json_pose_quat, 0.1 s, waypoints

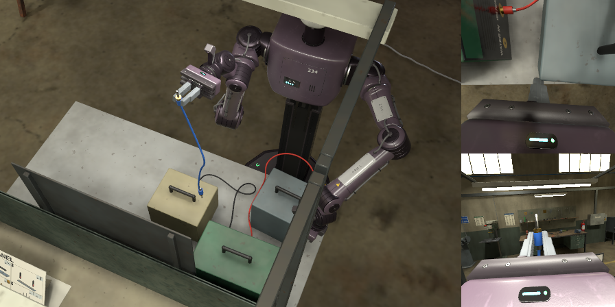R 626 -234 858, 95 -21 21, -21 -98 0, 17. L 573 198 185, -3 -19 -98, -99 14 0, 0. Base. Camera 1442 220 2046, -50 -19 -85, -36 93 0
{"right": {"position": [0.626, -0.234, 0.858], "rotation": [0.083, 0.624, -0.067, 0.774], "gripper": 0.017}, "left": {"position": [0.573, 0.198, 0.185], "rotation": [0.074, 0.651, -0.753, 0.062], "gripper": 0.000}, "base": [0.000, 0.000, 0.000]}

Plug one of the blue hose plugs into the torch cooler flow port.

{"right": {"position": [0.625, -0.238, 0.858], "rotation": [0.082, 0.624, -0.068, 0.774], "gripper": 0.000}, "left": {"position": [0.581, 0.161, 0.188], "rotation": [0.096, 0.631, -0.766, 0.078]}}
